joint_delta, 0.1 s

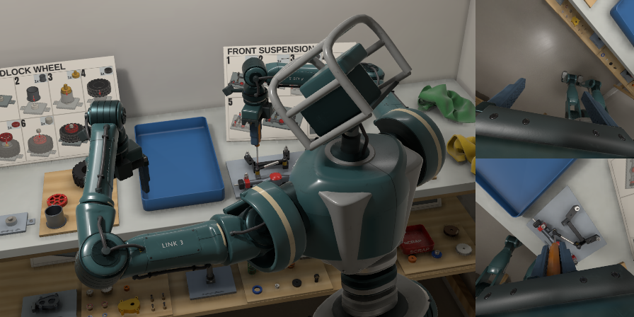R joints 89 31 -81 88 -91 99 -158, 503 -135 159, 0 0 -100, 57 -82 0, 20. L joints 128 77 -96 112 111 -116 39, 339 372 308, 0 0 -100, 0 -100 0, 110. Torso joints 402. Base. Camera -733 849 1213, 65 -49 -58, -61 -79 -3

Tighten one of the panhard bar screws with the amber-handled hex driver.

R500500500500500500502495 B500500500
